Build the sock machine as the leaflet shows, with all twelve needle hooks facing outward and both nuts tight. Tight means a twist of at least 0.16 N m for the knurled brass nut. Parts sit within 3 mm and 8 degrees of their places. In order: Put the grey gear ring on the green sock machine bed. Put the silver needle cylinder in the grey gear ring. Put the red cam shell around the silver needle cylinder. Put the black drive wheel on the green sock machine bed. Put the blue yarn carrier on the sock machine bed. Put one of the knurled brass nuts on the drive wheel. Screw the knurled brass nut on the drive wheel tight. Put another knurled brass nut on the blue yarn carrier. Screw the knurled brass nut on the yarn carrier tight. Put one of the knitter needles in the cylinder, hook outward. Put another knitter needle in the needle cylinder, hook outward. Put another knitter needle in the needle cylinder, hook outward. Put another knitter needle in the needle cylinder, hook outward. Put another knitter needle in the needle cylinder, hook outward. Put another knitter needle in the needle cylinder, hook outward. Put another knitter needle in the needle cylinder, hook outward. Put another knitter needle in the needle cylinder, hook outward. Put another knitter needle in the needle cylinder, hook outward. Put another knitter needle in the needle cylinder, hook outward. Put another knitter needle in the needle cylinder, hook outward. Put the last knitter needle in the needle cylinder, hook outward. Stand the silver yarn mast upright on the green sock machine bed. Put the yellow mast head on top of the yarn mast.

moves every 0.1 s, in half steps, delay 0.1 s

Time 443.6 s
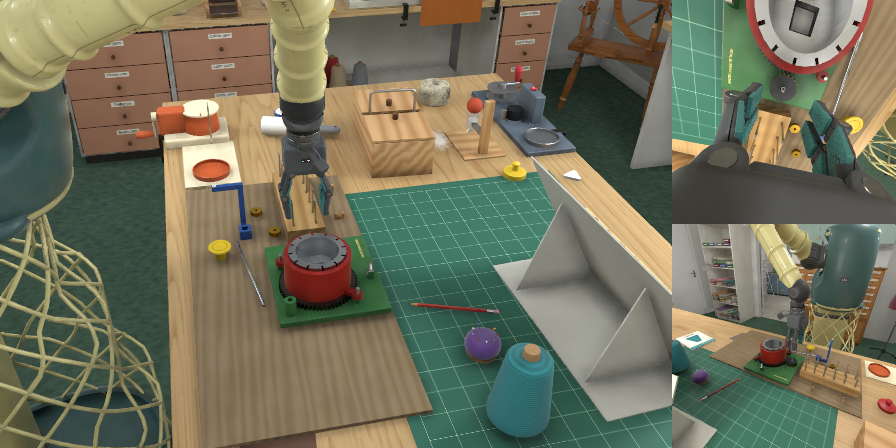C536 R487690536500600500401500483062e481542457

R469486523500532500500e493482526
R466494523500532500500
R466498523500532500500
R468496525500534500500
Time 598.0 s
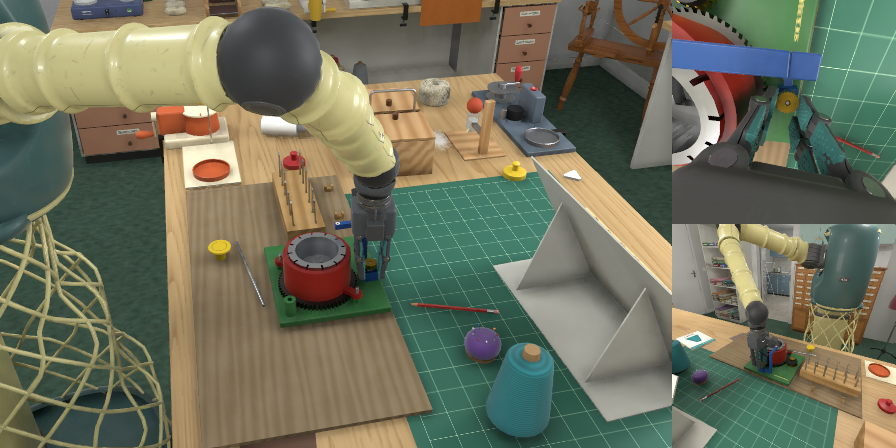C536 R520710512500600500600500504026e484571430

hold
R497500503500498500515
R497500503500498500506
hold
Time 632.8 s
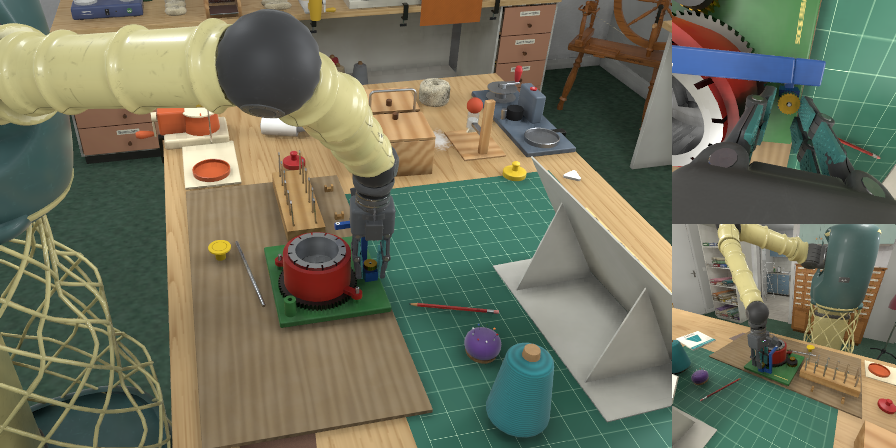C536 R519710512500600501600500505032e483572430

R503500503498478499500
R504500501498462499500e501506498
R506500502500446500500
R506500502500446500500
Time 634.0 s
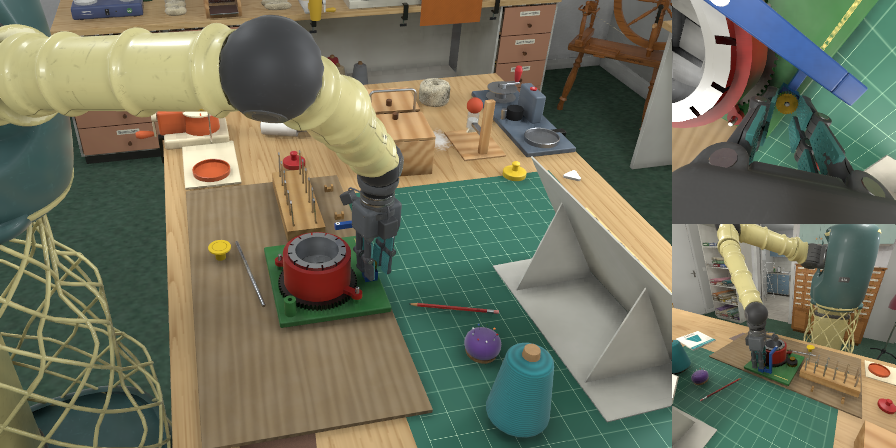C536 R521710513500600500586500551026e484574430

hold
R499498502500504500500
R497498500500508500500
R497498500500512500500
R497498500500514500500
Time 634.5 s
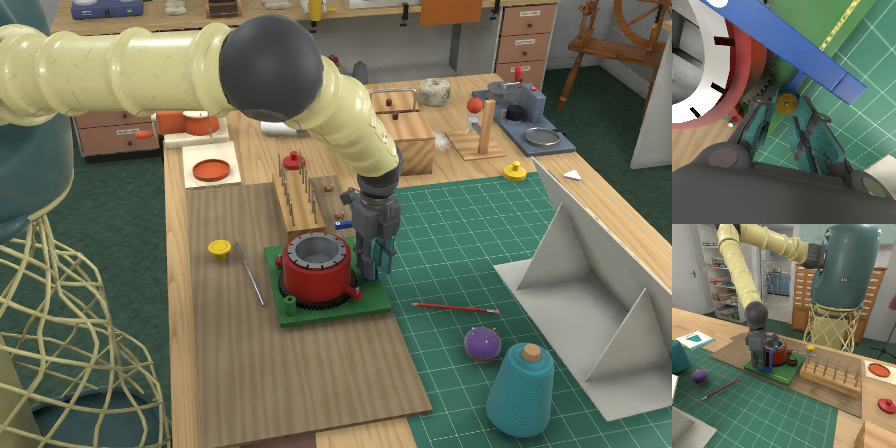C536 R521710513500600500588500548026e484573430

R497498500500514500500
R497500500500516500500
R497498500500514500500
R497498500500508500500
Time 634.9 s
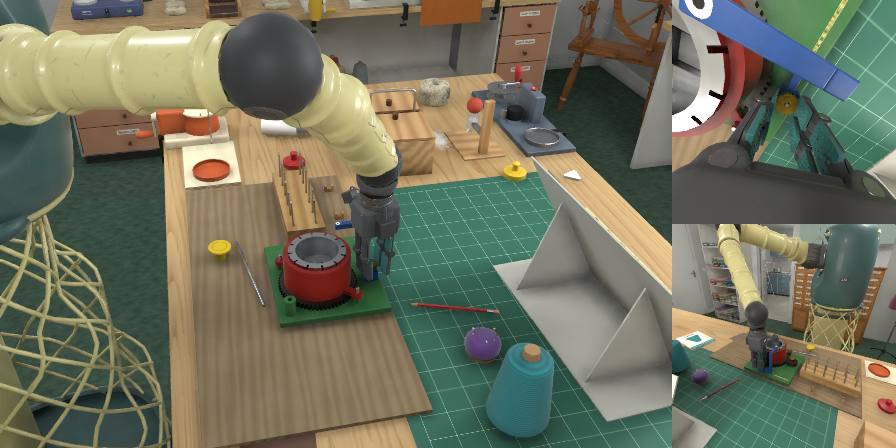C536 R521710513500600500592500539026e484573430

R497498500500504500500
hold
hold
R497498500500506500500
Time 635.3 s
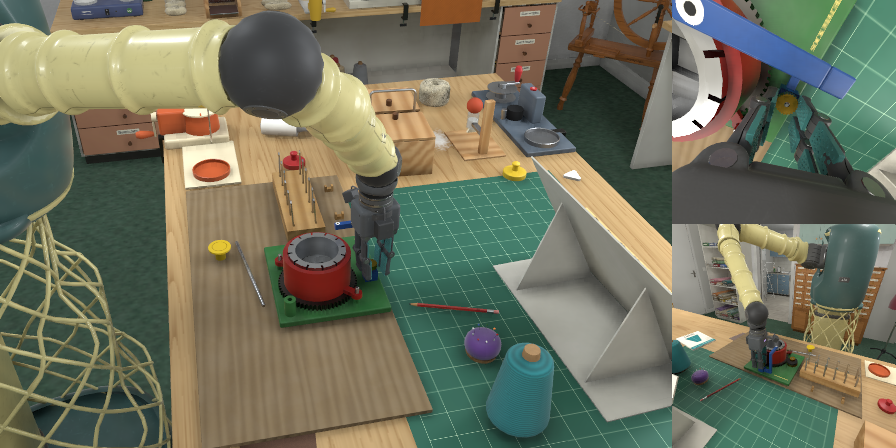C536 R521710513500600500593500538026e484573430

R497498500500508500500e498504496
R496498499499512502500
R496498499499514502500
R496500499500514500500
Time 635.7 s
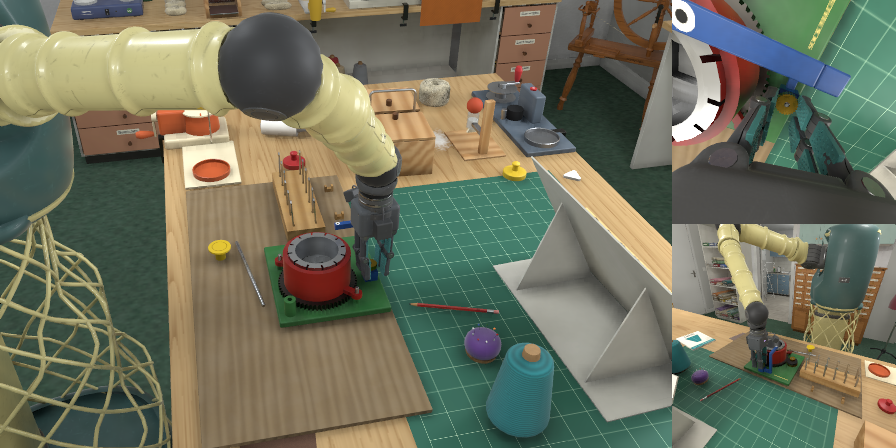C536 R521710513500600500595500531026e484573430

R496498499500514500500
R496498499500512500500
R497498500499508502500
R497498500
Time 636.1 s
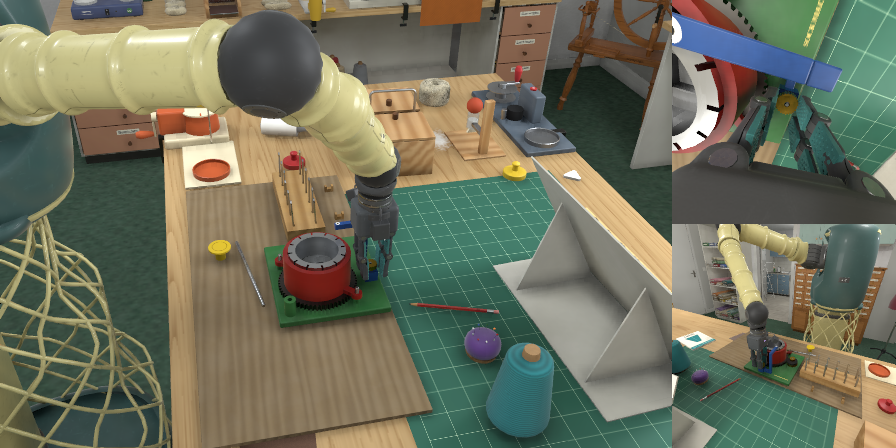C536 R521710512500600500597500523026e484572430

R497498500500502500500
hold
hold
R497498500500500500514
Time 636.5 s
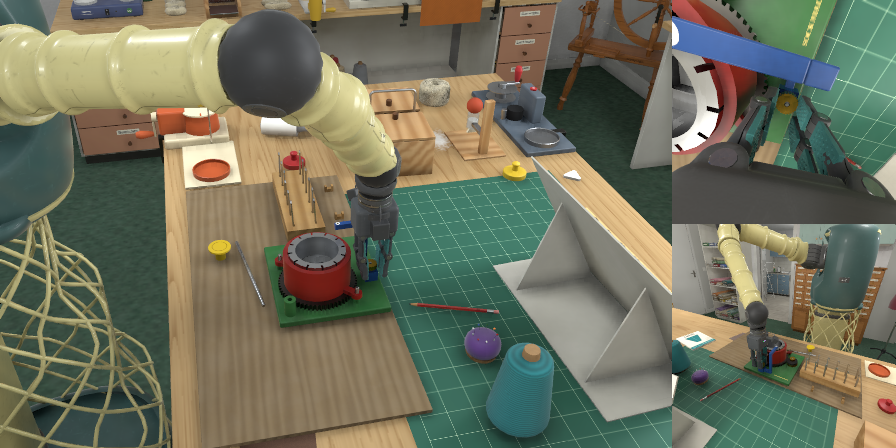C536 R521710512500600500598500522026e484572430

R497498500500500500507
hold
hold
hold
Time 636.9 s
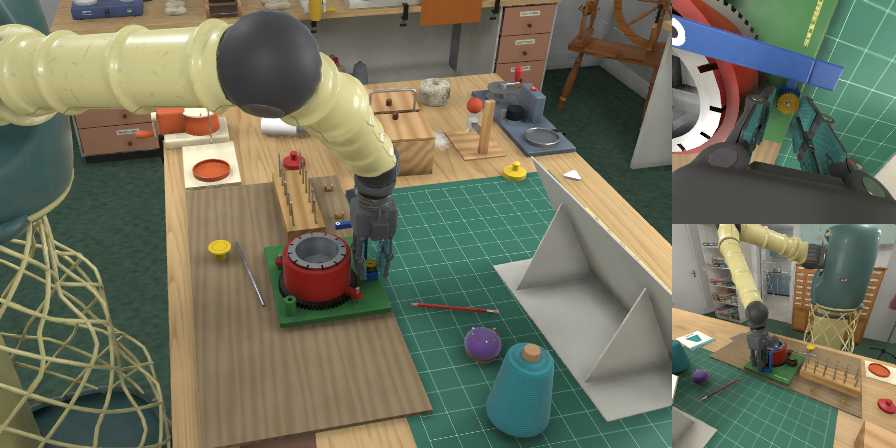C536 R520710512500600500598500521033e484572430

hold
hold
hold
R497498503
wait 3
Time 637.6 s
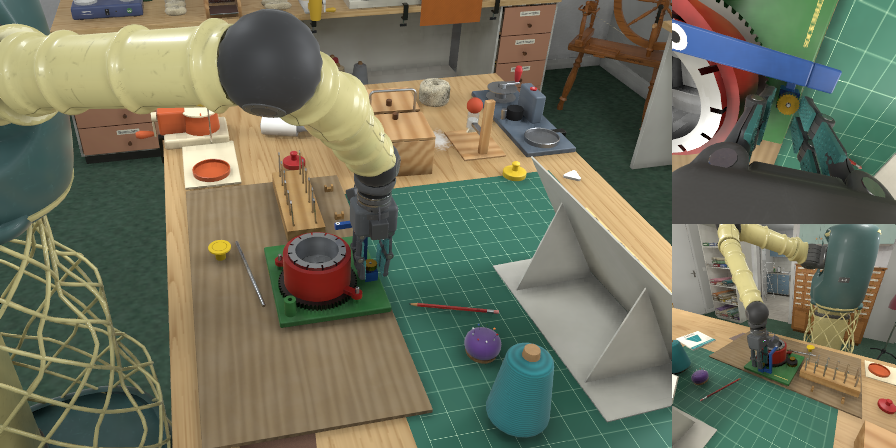C536 R520710513500600500598500522033e484572430

R500480500e495496490
R501460498
R503438500
R503426500e480468477
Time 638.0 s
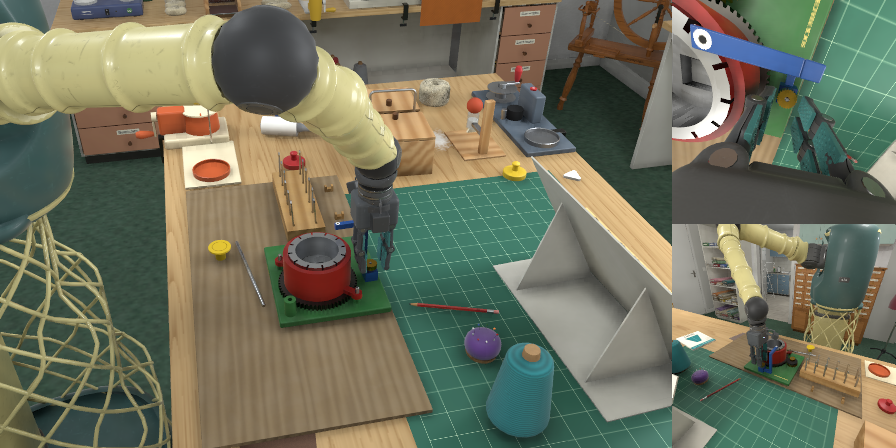C536 R520702512500600500598500522033e481568427

R503420500
R500424500499498502500e479470476
R500434503499496502500
R499448510499490502500
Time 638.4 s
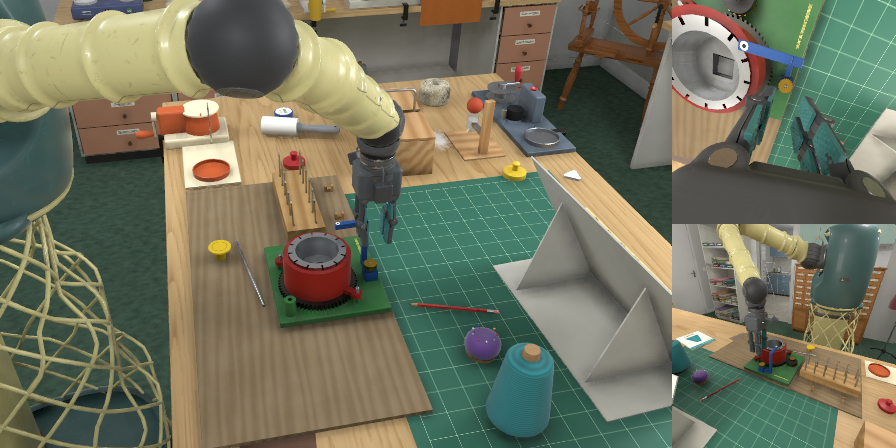C536 R521686512500600500597500523033e477562422

R493466523500478500500
R487482536500468500500e507494517
R486492541500464500500
R484496539500462500500
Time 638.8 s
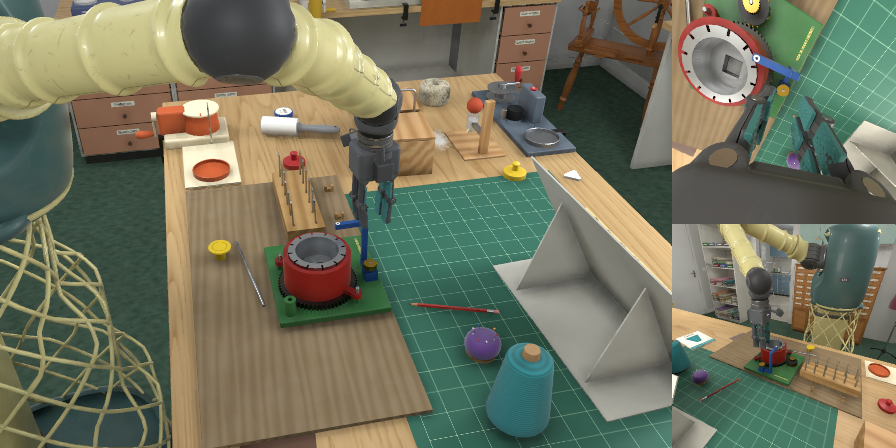C536 R519681519500600500590500543033e478560425

R484498539500462500500e514502526
R484498539500464500500
R484500539500464500500
R484498539500464500484e510502528
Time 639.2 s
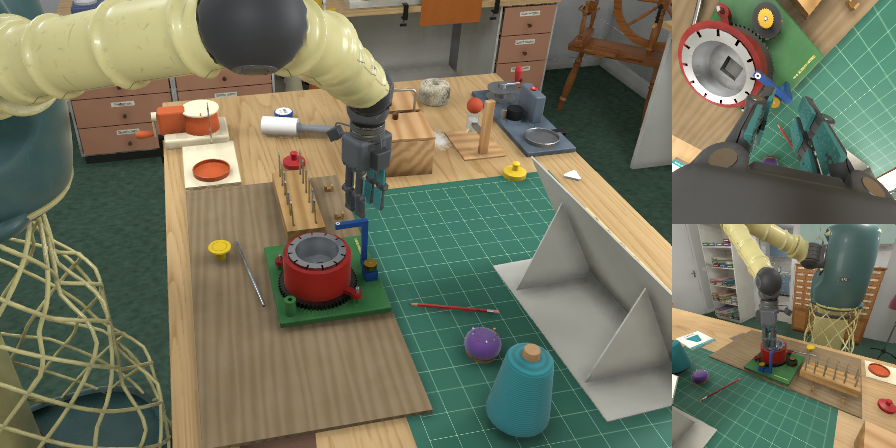C536 R516681526500600500577500563033e480559430

R483498538500464500500
R483496538500464500500
R484494539500462500500e512502526
R484498539500464500500
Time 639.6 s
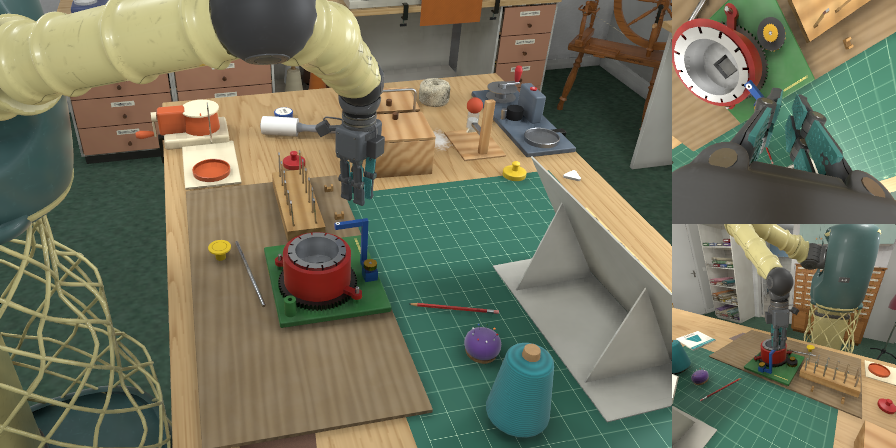C536 R512680535500600500554500584017e483559437

R484498539502464501500
R486496541502464501500
R485498538500464500500e510504528
R484498539500462500500
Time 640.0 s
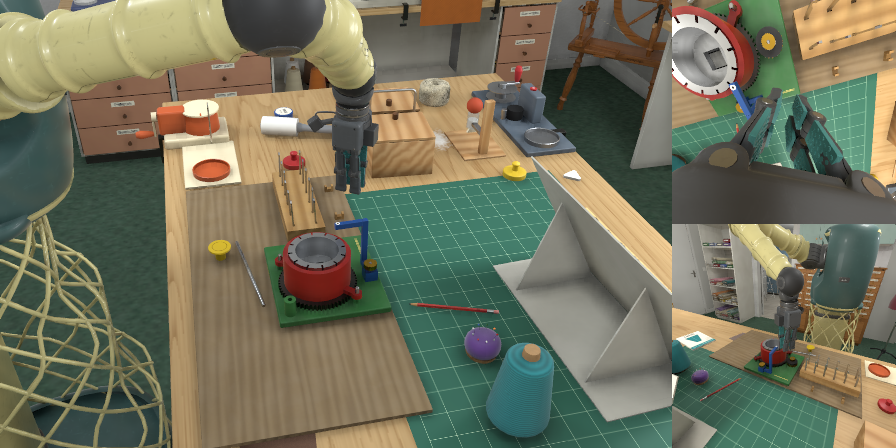C536 R510680542499600500532500595017e485559442

R484498539500462500500
R487498539500464500500
R486498541500464500500e510506528
R484496539501464498500
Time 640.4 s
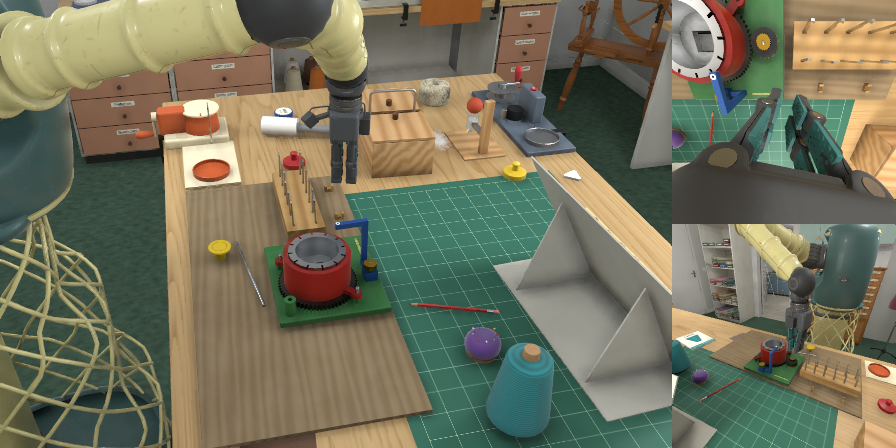C536 R507680551499600499505501600017e487560449

R483500538500464500500
R481500539500462500500
R481502542502462501500e509510529
R481502542502464501500
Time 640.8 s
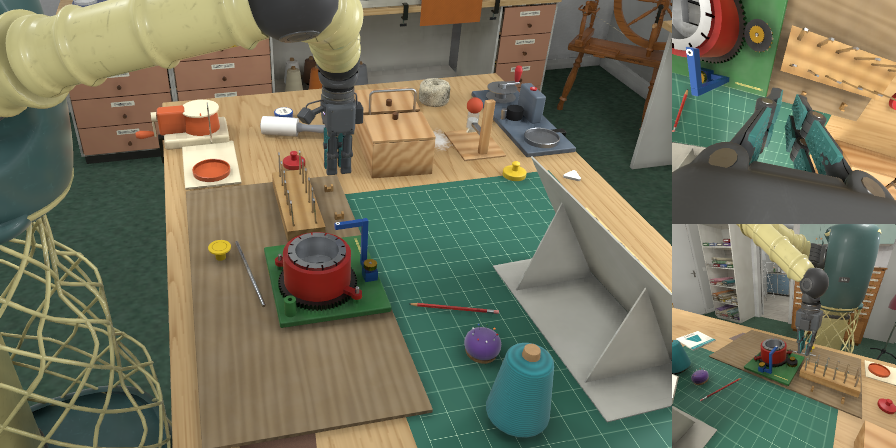C536 R503680559500600499477500597017e489560456

R481504539500464500500
R483502541501464498500e508508534
R481502542500464500500
R480504541500464500500
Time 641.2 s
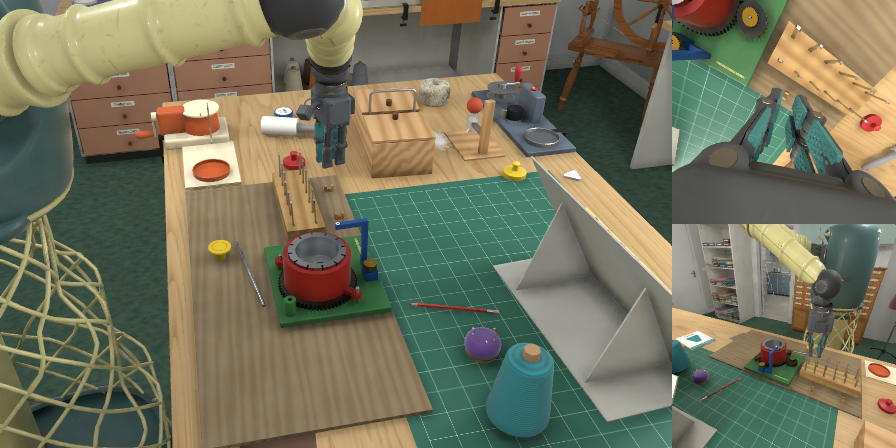C536 R499680569500600499448500586017e491563466

R480504541500464500500e507510535
R480504541500462500500
R481502539500462500500
R480502541503464500500e505510534
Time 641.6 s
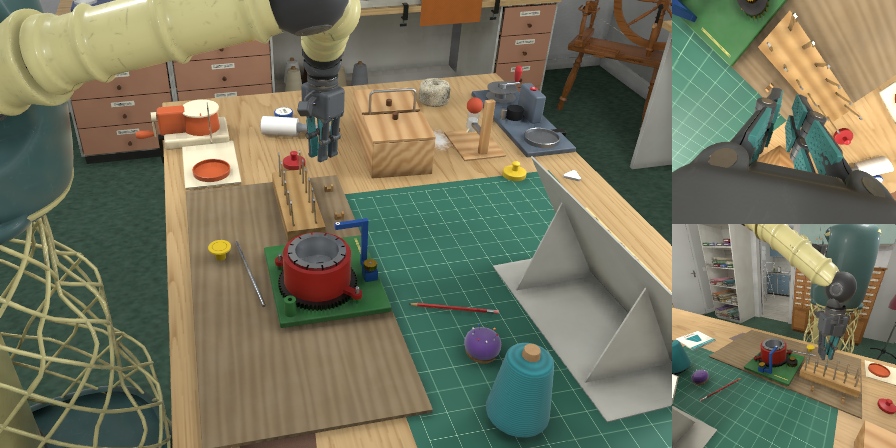C536 R495681578500600499427500568017e492564474

R480502541502464501500
R483504541500464500500
R483502541500464500500e504512535
R481502542500464500500
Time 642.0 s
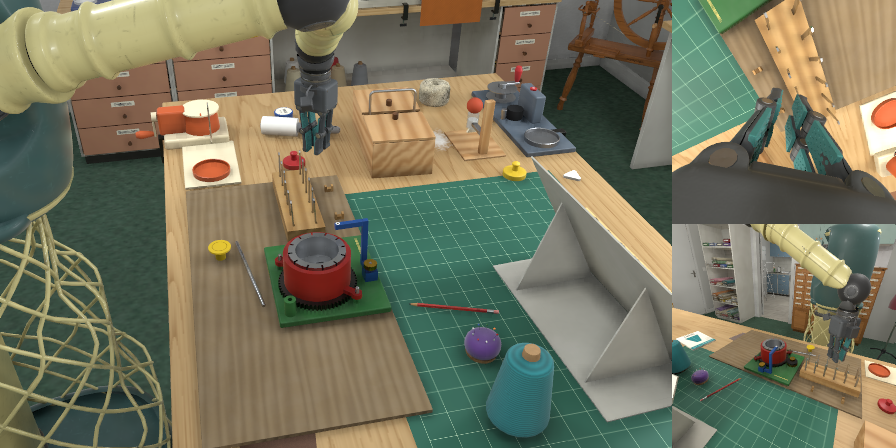C536 R491682587500600499411500546017e493566482

R480504541501462498500
R481504539501462498500e502514534
R481504542500464500500
R483504541502464501500
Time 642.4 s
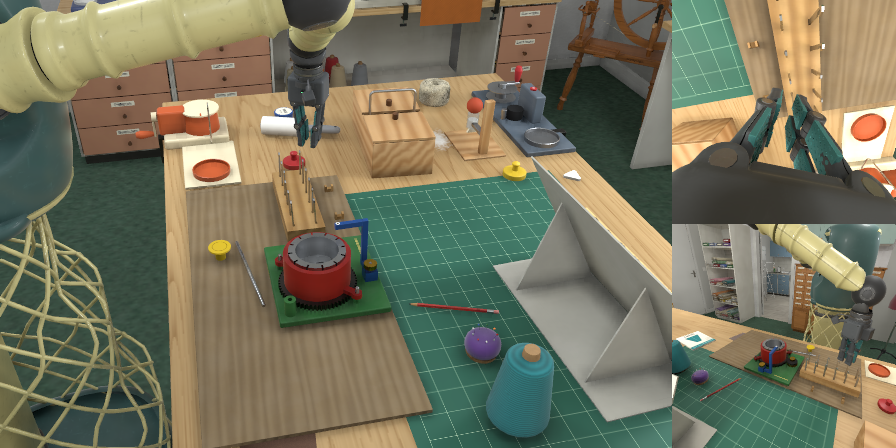C536 R488683594500600499403500522017e493568488

R481504542502464501500
R481504542500464500500e500514537
R481508542500462500500
R483514541501466498500
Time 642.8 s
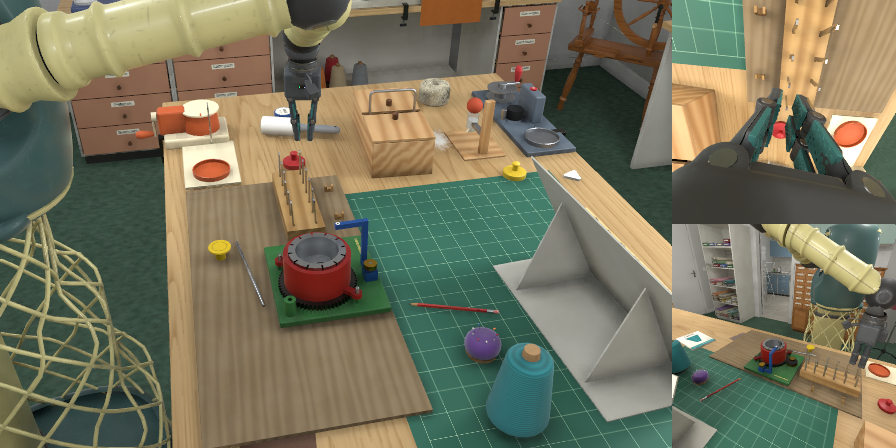C536 R484684605499600499400499491017e493572498

R485528535501476498500e499526534
R489542525500486500500
R492544515
R498534509
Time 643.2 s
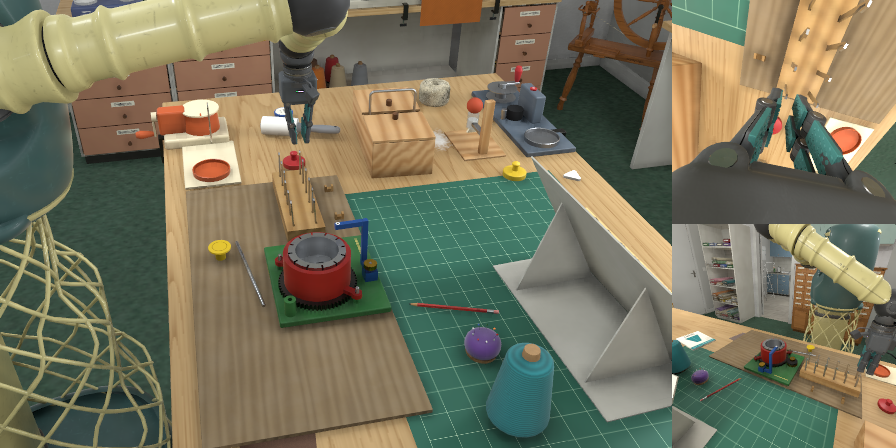C536 R481691610500600499402499479017e493576504

R497520503
hold
hold
hold
hold
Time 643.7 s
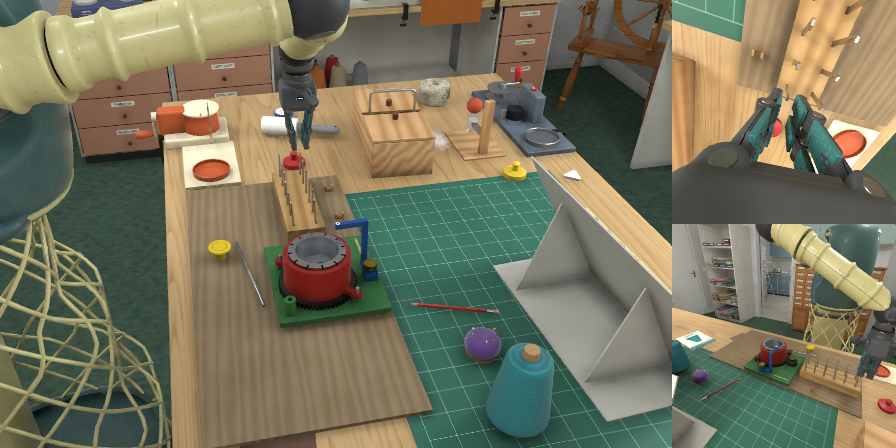C536 R481694611500600500402500479017e493579507

R497504503
R496512505
R497518503e502516504
R499522502
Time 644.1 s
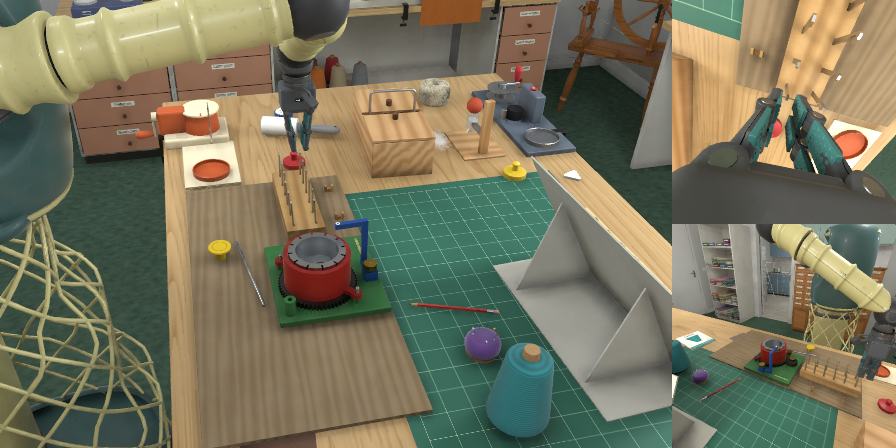C536 R481696612500600500402500479017e493579507

R497524500
R497524500
R499518502
R500512500
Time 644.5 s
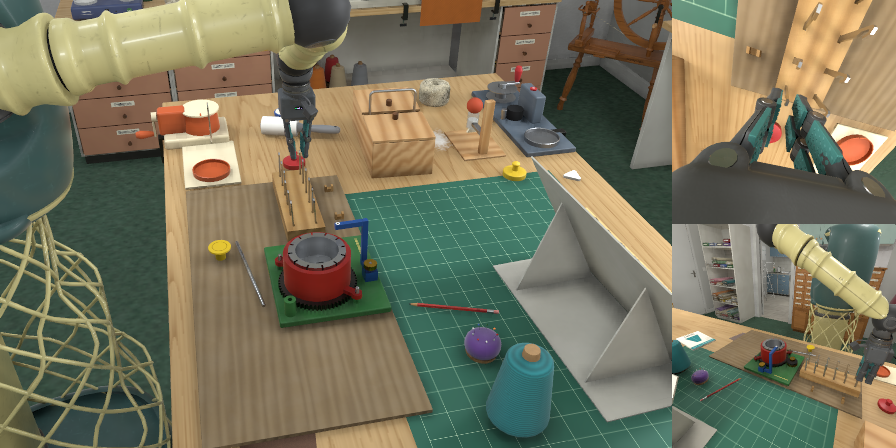C536 R480701612500600500402500479017e493583509

hold
hold
R500500500
hold
hold
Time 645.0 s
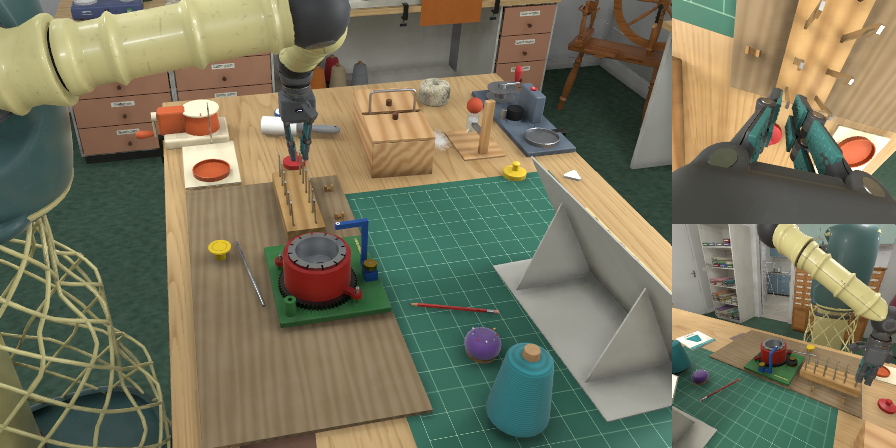C536 R480702612500600500402500479017e493583509

hold
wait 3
R500500500500500500484
hold
hold
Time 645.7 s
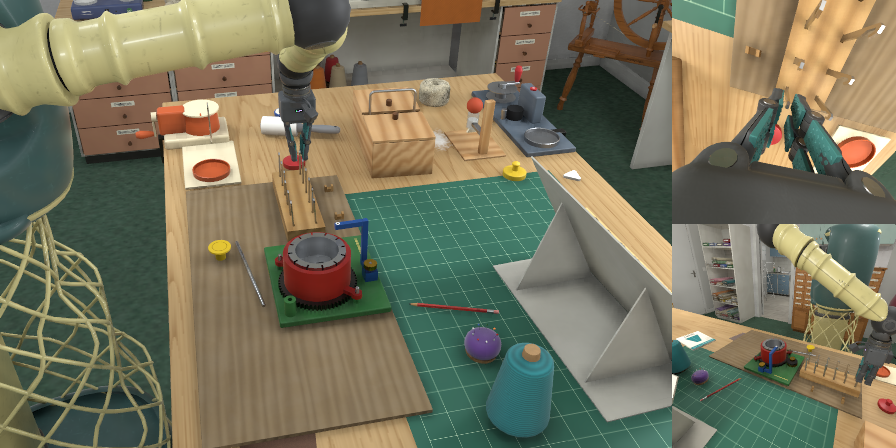C536 R481702612500600500402500479005e493583509

hold
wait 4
R498490499
R498478499e501492490
R500466500
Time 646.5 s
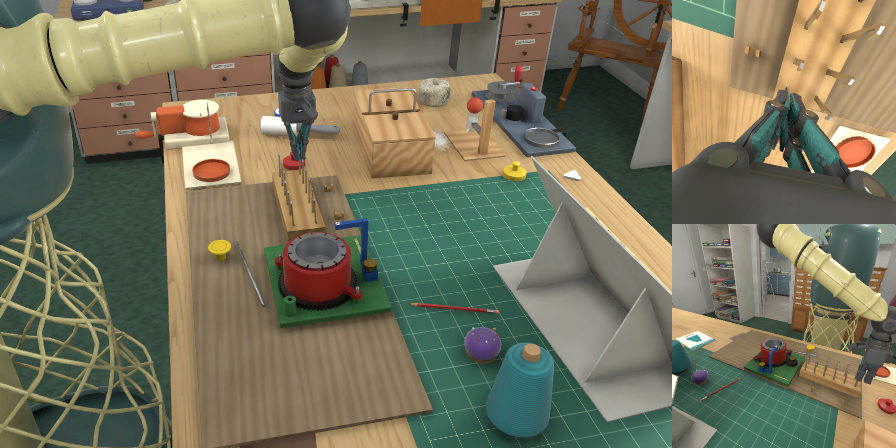C536 R480701611500600500402500479002e494582508

R500460500
R499454502
R499456502e498478490
R500456503
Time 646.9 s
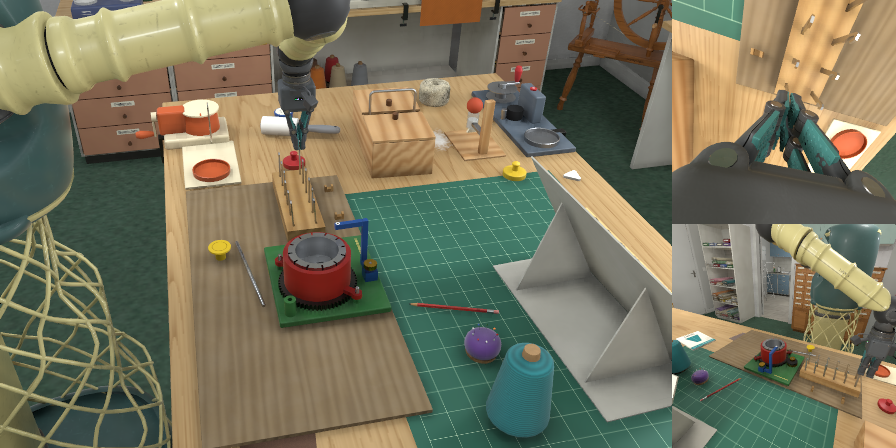C536 R480693611500600500402500479002e493578507

R500460500
R500466500
R500476500
Re501500496
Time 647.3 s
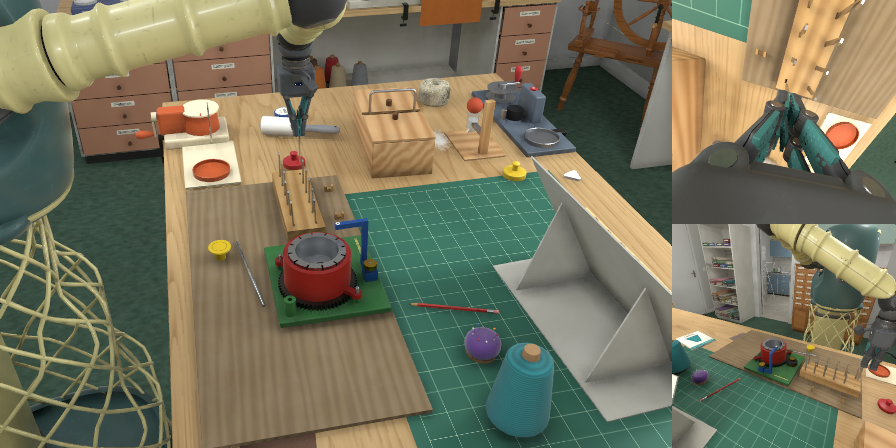C536 R481685611500600500402500479002e492573505

hold
hold
hold
R499476502
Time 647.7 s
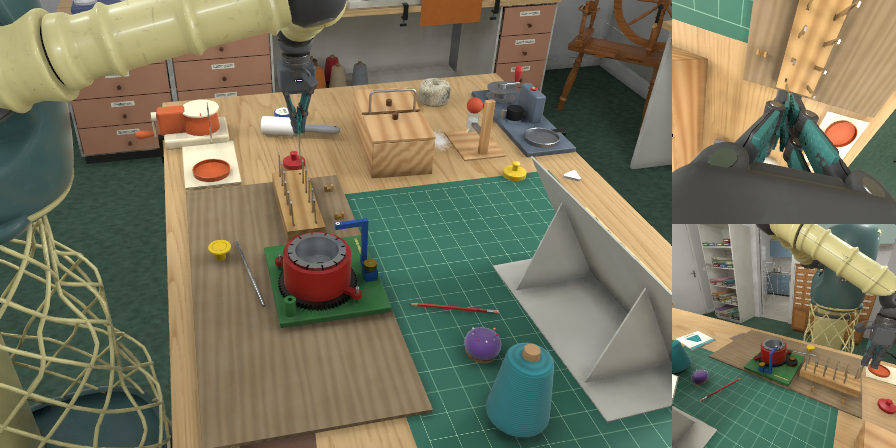C536 R481684611500600500402500479002e493573504

R498454499
R501436490e497466476
R504432480500506500500
R512444460500518500500e498464451
